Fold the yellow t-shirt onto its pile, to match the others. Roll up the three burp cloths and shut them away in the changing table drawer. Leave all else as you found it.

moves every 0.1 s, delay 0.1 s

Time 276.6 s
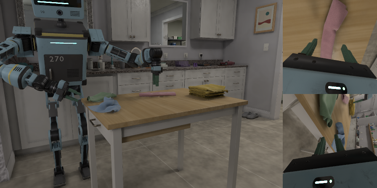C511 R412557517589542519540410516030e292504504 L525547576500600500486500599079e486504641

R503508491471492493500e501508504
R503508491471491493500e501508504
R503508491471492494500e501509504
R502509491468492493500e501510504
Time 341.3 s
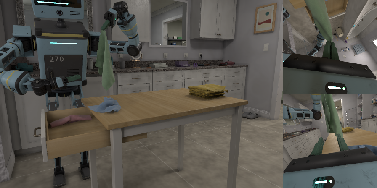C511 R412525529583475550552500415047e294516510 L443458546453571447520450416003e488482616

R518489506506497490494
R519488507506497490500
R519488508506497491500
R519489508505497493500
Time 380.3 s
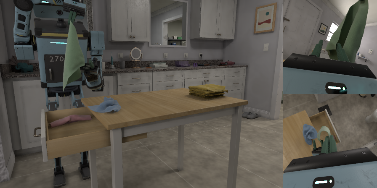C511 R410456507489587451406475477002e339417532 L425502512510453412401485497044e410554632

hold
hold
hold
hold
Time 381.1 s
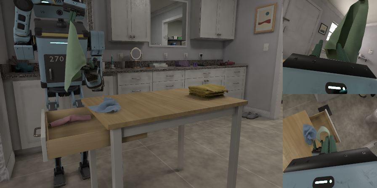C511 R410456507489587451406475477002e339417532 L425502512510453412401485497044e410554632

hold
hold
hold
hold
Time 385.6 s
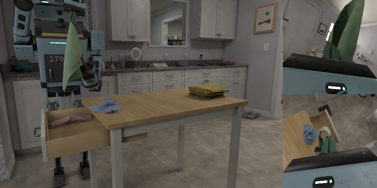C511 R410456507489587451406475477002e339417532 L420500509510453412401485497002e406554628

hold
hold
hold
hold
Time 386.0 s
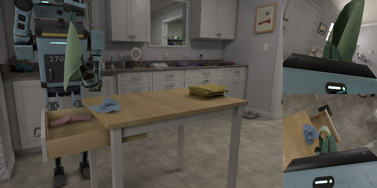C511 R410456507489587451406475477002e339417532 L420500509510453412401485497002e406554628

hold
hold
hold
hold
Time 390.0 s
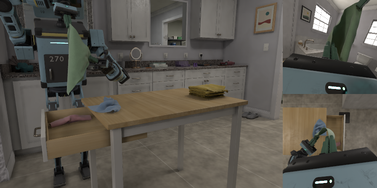C511 R408460507533584457429493430002e313424514 L431498516470471409405496532002e469530639

R497506500500483494500 L513497508506512495500
R497506500501483494500 L512497508506512495500
R497506500500484494500 L510497507505512495500
R498507500500484494500 L508497506506511495500
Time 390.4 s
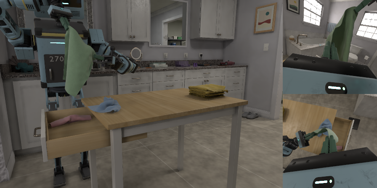C511 R407463507550580468448499415002e303431508 L436496519453481414412499548002e484508641

R499508501500484494500 L508496506507510494500
R498509500500484494500 L508496506507509492500
R498509499500484493500 L506495506508509491500
R498511499500484493500e482521493 L506494505508508491500
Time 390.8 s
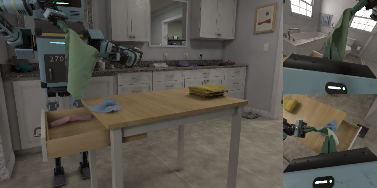C511 R406466507564575482470502405002e295441503 L440495522440495420420502560002e491489641

R498512499500483494500 L506494505508508490500
R499513500501483494500 L505494505509509490500
R499513500501483494500 L506492505509509490500
R498514499500484494500 L505493505509508491500
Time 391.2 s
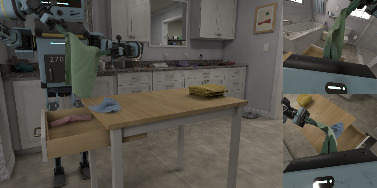C511 R405472507573568500495505400002e289451500 L442492524430514429429504571002e493475639

R498514499500484494500 L505492505508508491500
R498514499500485494500 L505492505508508490500
R498513499500485494500 L505492504508508491500
R498512499500485494500 L505493504508508492500
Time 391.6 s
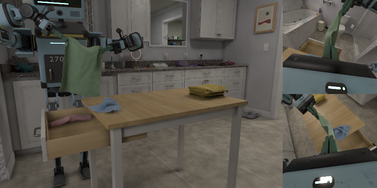C511 R404478506577562517519504402002e287463499 L444489527426532441439504579002e492467636

R498512500500486495500 L504494504507507492500
R499511500500488495500 L504493504506506492500
R499510500499489496500 L503494504506506493500
R499508500499490496500 L503496503505506494500
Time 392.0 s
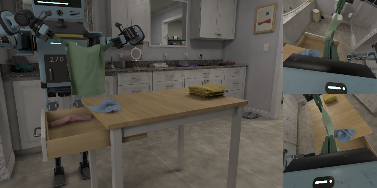C511 R404483506576556533538502408002e288472498 L446486529425547453448502585002e491462631

R499505500500491497500 L503498502504505495500
R499503500 L502498502503502497500
hold
hold
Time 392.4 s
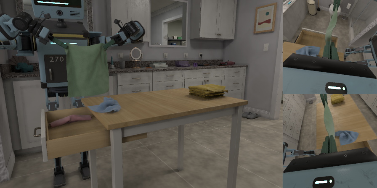C511 R403485506575553540548500412002e289475498 L447485530426553460452500588002e491459629

hold
hold
hold
hold
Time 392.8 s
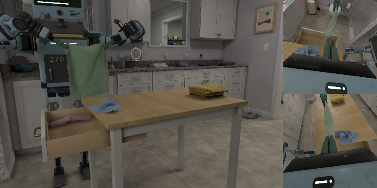C511 R403485506575553540547500412002e289475498 L447485530426553459452500588002e491460629

hold
hold
hold
hold
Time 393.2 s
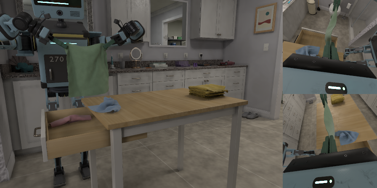C511 R403485506575553540547500412002e289475498 L447485530426553459452500588002e491460629

hold
hold
hold
hold
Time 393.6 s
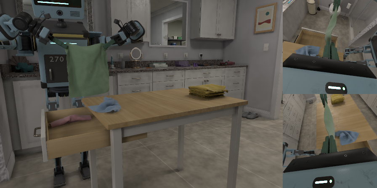C511 R403485506575553540547500412002e289475498 L447485530426553459452500588002e491460629

hold
hold
hold
hold
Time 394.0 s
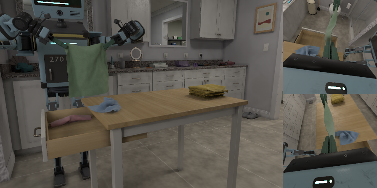C511 R403485506575553540547500412002e289475498 L447485530426553459452500588002e491460629

hold
hold
hold
hold
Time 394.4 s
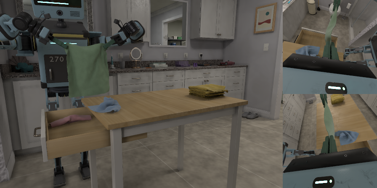C511 R403485506575553540547500412002e289475498 L447485530426553459452500588002e491460629

hold
hold
hold
hold
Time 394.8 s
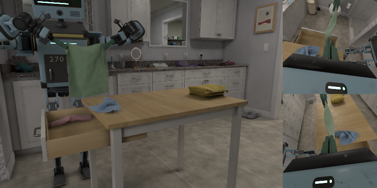C511 R403485506575553540547500412002e289475498 L447485530426553459452500588002e491460629

hold
hold
R499501500503499501500 L500501500503500502500
R498501500507499503500 L500502501507501504500
R497501500509500505500 L500502501509501505500
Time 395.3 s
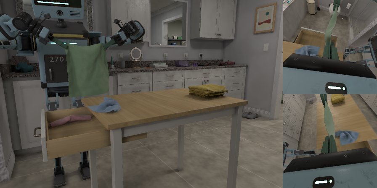C511 R403485506574553542548503412002e289475498 L447485530425553461452496588002e491460628

R497502500509500505500e503497500 L500502501509500505500
R497502500510500505500 L499502501510500505500
R497501500511500506500 L499502501511500505500
R497503499512500506500 L499503501511500506500
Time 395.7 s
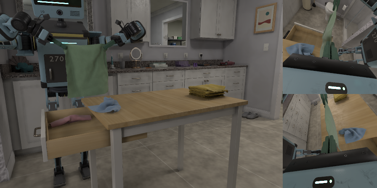C511 R402486506569552550547520414002e291475498 L447486530420552470454479586002e490459624

R497503500512500506500 L498502501512500507500
R497502501513500507500 L497502501514500507500
R497502501514500508500 L497502501514500507500
R496503501515500508500 L497503501515500508500
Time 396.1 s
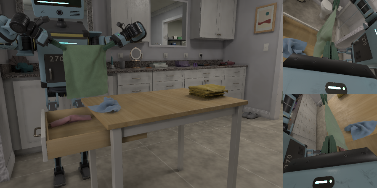C511 R400487506564548561543544421002e294476498 L446487531414548480457456579002e489460619

R496503501516500508500 L496503501516500509500
R496503501516500509500 L496503500516500508500
R496504501517500509500 L496503500517500508500e495502486
R496503501517500509500 L496503501517500509500e495501487
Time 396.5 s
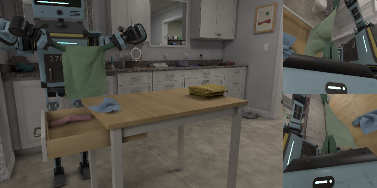C511 R398488507558541570536564432002e297479498 L445488531409541490464435567002e487462613

R496503500517500509500 L496504502516500509500
R496504501517500509500 L496504502516500509500
R496504501516500508500 L496503501516500509500
R496503501516500508500 L496503501516500508500
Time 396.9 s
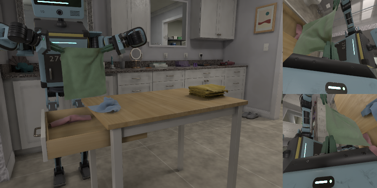C511 R397490507554529579526583451002e299482498 L443489532404529498474417548002e485465608

R496503501516499508500 L496504501516500508500
R497503501516499508500 L497503501515500508500
R497503502515500508500 L497504501515500508500
R496504502515500508500 L496504501516500509500
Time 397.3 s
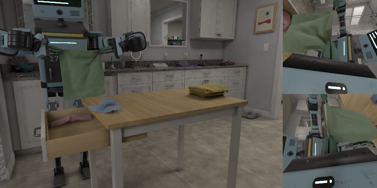C511 R395491507550516585515595473002e301486499 L441491532401516504485405527002e484468605

R496504501516500508500e498506500 L496504501516500509500
R497504501516500509500e498506501 L497503501516500508500e498506495
R496503500516500509500 L497503502516500508500e498505496
R496502501516500508500 L496502501515500508500e498506497
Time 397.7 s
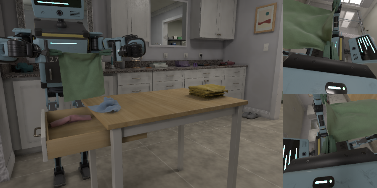C511 R393492508549500587500600499002e300489500 L440492533400500506500400500002e483472603

R496506502516500508500 L496505501516500509500
R497505502515500508500 L497504501516500509500
R497503501516500508500 L497504502515500508500
R497503502516500509500 L496504502515500508500
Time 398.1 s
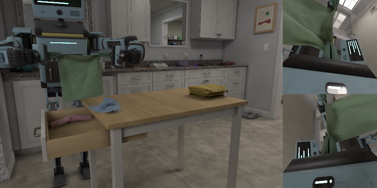C511 R392494509550488586489597520002e298494501 L438494533401487505511403479002e483476603

R496503502516500508500 L496503502516500508500
R496504501516500508500 L497504501516500509500
R496504501516500508500 L497504501516500509500e501505503
R496503502516500508500 L496503502516500508500
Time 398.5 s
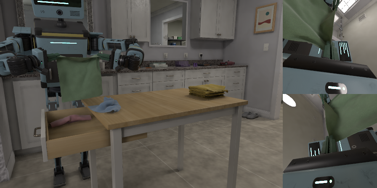C511 R390496509553473580476586545002e295498502 L436496534404472500525415454002e484480604

R496503502516500509500 L496503502515500508500
R496503502515500508500 L497503502515500508500
R497504502515500508500 L497503502516500508500
R497503502516500508500 L496503502516500508500
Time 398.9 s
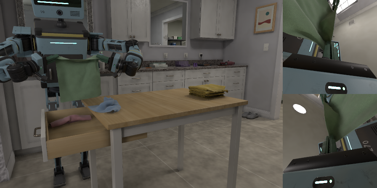C511 R388497510556463574467572561002e290502504 L435497534408463493534429438002e485482607

R495503502516500509500e486503503 L496504503516500509500
R495503502516500508500e486501503 L496503502515500508500
R496503502515500508500e486503504 L496502502515500508500
R496503502515500508500e486504505 L496502503516500508500
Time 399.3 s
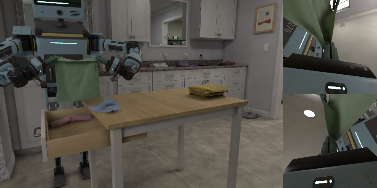C511 R387498511562454564459550576002e284503505 L433498535413454483541450424002e486484611

R496502502516500508500 L496503503516500508500
R496502503516500508500 L496502503515500508500e503499509
R495503503515500508500 L496503503515500508500e504499509
R495502503515500508500 L496502503515500508500e504499510
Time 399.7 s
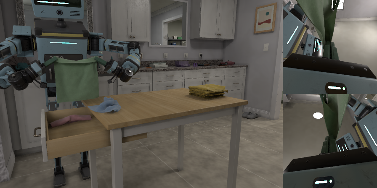C511 R385499512568448552454525585002e277505507 L431499537419448471546475415002e488484615

R496503503516500509500 L495503503516500508500e504500512
R496501503515500508500 L496502503516500508500e503499512
R495503503516500508500 L495503503516500508500e503499511
R495503503516500508500 L496502503515500508500e503498511
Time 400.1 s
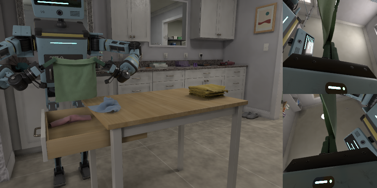C511 R383500513575447540452499588002e270505510 L429500538426447459548502412002e489483620

R495503504516500508500 L495502504516500508500e504499512
R495502504515500508500 L496502504515500508500e504498512
R495502503514500508500 L496502504514500508500e503498511
R497500501509500505500 L497500502509500505500
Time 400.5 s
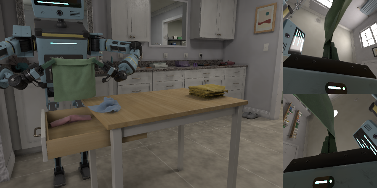C511 R381502515582449527454472584002e263504512 L427502540433449446546529416002e490483625

hold
hold
hold
hold
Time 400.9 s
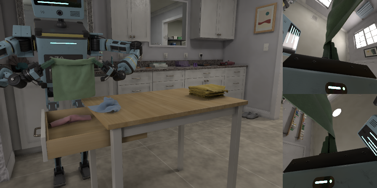C511 R380502515583450524455466583002e263504513 L427502540434450444545535417002e491483626

hold
hold
hold
hold
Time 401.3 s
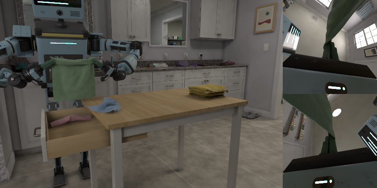C511 R380502515583450525455466583002e263504513 L427502540434450444545534417002e491483626

hold
hold
hold
hold
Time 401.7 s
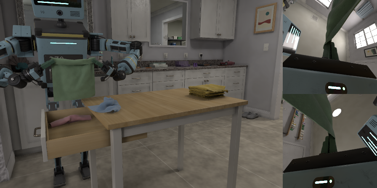C511 R380502515583450525455466583002e263504513 L427502540434450444545534417002e490483626

hold
hold
hold
hold
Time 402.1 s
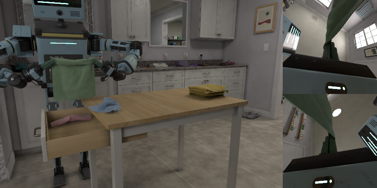C511 R380502515583450525455466583002e263504513 L427502540434450444545534417002e490483626

hold
hold
hold
hold
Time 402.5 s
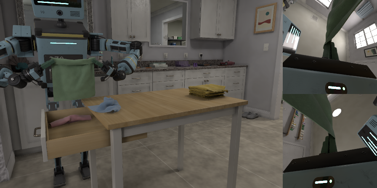C511 R380502515583450525455466583002e263504513 L427502540434450444545534417002e490483626

R498501501504500502500 L499500501504500502500
R497501502508500504500 L498501502508500504500
R496501503509500505500 L498501503509500505500
R497501503510500505500 L498501503510500505500
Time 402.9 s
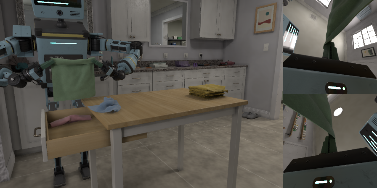C511 R380502516585452521457458580002e260503514 L426502540436452440543542420002e491482628

R497501502511500506500 L499502503511500505500e501503515
R497501502511500506500 L499502503511500506500
R498501501511500506500 L499501502512500506500
R499502501512499507500 L499501501513500506500
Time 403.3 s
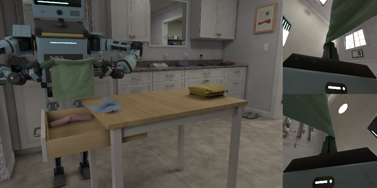C511 R378503517589457513461442572002e256501516 L425502542440457433539558428002e491483634

R499501501513499507500 L500501501513500507500
R499501501514500507500 L500501502514500508500
R499501501515501508500 L500501502515500508500
R499501501515500508500 L500501502515500508500
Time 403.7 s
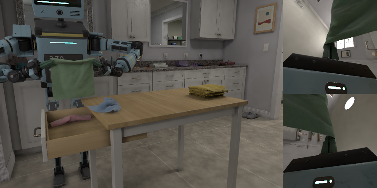C511 R378503517593465506468425558002e252500517 L425503542445465424531576443002e492481639

R499501501516500508500 L500501502515500508500
R499501501516500508500 L500501501516500508500
R499501501516500509500e493493502 L500501501516500508500e501491510
R500501501516500509500e494493501 L500501501516500508500
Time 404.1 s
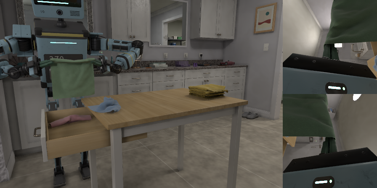C511 R378504517598479498481408535002e249498519 L425503543449479417519592465002e492478644

R500501501516500509500e494494502 L500501501516500508500
R500501501516500509500e495494502 L500501501516500509500
R500501500516500508500e496492500 L501501501516500509500
R500501500516500508500 L501501500516500508500
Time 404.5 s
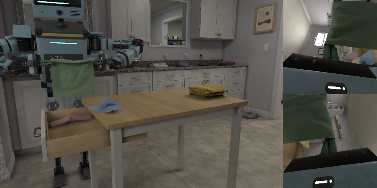C511 R378504518599491495492401515002e247495519 L425504543451491414507599486002e492475648

R500502500516500509500 L501502500516500508500
R501502499516500509500 L502502500516500508500
R504502499516500508500 L504502499516500508500
R505503498516500508500 L505502499516500508500
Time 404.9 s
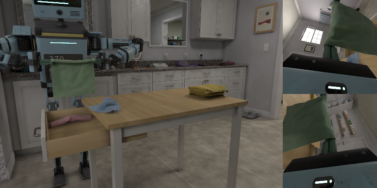C511 R378504518600505495505401491002e248486516 L426505543451506413495599510002e492473651

R506503498516500509500 L507503498516500508500
R507503498516500509500 L508503498515500508500
R507503497514500507500e514474488 L507502498513500507500
R506503498511500506500 L507503498511500505500e499511506
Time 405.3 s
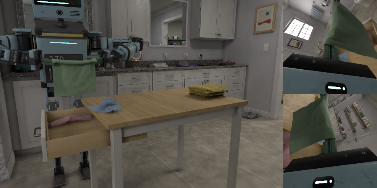C511 R381506517598519498517407468002e254476510 L428506542449520416482593532002e492472653

R506502498509500506500 L507502498509500505500e498518507
R508502498511500506500 L508502499511500506500e498515506
R510503497514500507500 L510503498514500507500e499507501
R511505497516500509500 L512504497515500508500
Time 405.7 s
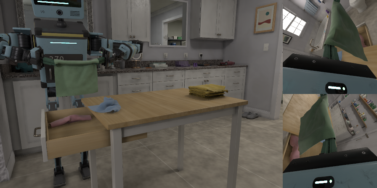C511 R385507516596528502525415453002e260466507 L432507541447529420475584548002e491478655

R512503496516500509500 L512503497515500508500
R512504497515501509500 L512503498516500508500
R512504498515500509500 L513503498516500508500
R512504498515500508500 L513503498515500508500
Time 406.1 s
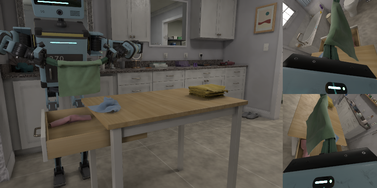C511 R390509515591539509535433435002e271454504 L437508540442540429465567566002e491477652

R512504498516500508500 L512504498515500508500
R512504498516500508500 L512504498516500508500
R512503499515500508500 L512503498515500508500
R511503499515500508500 L511503499515500508500
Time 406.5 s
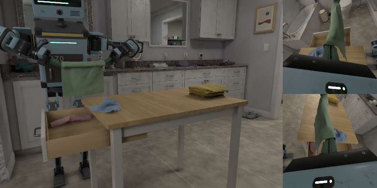C511 R395510514586547520543455422002e280450502 L442510540437548439458545579002e492477648

R510503499515500508500 L511504500515500508500
R510503500515500508500 L511504500515500507500e501496488
R511503501514500508500 L512503499515500507500e501496487
R512504500514500508500 L512503499515500508500e500498487
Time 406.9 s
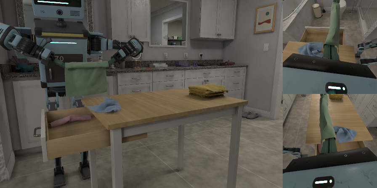C511 R400512514580552531547479414002e287451501 L447512539431552450454521586002e492476643

R512503500515500507500 L512504501514500508500
R512503500515500507500 L512504501514500507500
R512505501514500508500 L512505501515500507500
R512503501514500508500 L513503501514500507500
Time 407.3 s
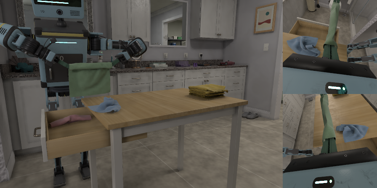C511 R406513514573553543548505412002e296455499 L453513540424553462453495588002e492477637

R512503501514500507500 L513503502514500507500
R513503501514500507500 L513504502514500507500
R513504502514501507500 L513504501514500508500
R513504502514501507500e517520499 L513504502514500508500
